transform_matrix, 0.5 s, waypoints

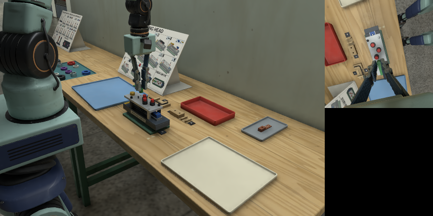R 417 107 145, 0 -1 -100, -100 1 0, 15. Base. Camera -107 -693 522, 55 71 -45, 79 -61 1
matrix: -0.008 -1.000 -0.003 0.417 -1.000 0.008 -0.008 0.107 0.008 0.003 -1.000 0.145; gripper: 0.015
base: 0.000 0.000 0.000

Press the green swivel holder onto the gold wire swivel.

matrix: 0.004 -1.000 0.000 0.416 -1.000 -0.004 -0.006 0.121 0.006 0.000 -1.000 0.129; gripper: 0.008
